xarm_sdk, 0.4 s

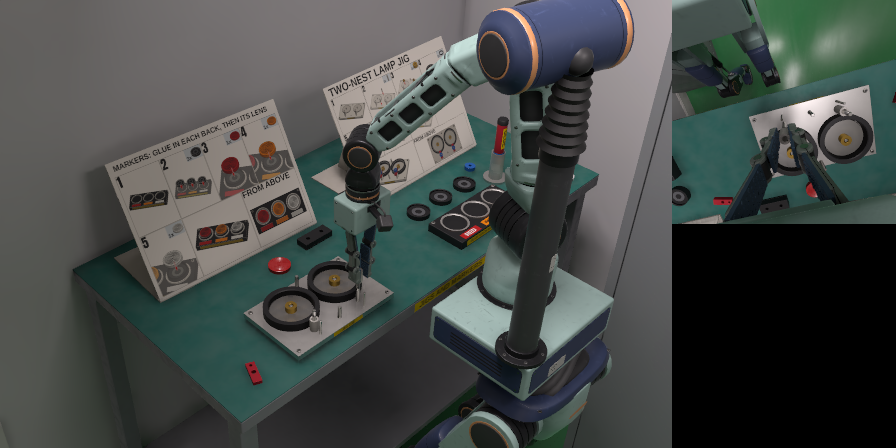R 279 171 985, 0 0 -100, -1 100 0, 17. Base. Camera -610 1094 2055, 58 -56 -60, -69 -72 1
arm.set_servo_cartesian([279.1, 171.2, 984.9, 179.8, -0.2, -179.6])
arm.set_gripper_position(104)
base.move(0.0, 0.0, 0.0)

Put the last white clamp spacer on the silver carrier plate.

arm.set_servo_cartesian([278.9, 171.3, 961.3, 179.7, 0.0, -179.6])
arm.set_gripper_position(48)
base.move(-0.1, 0.1, 0.0)
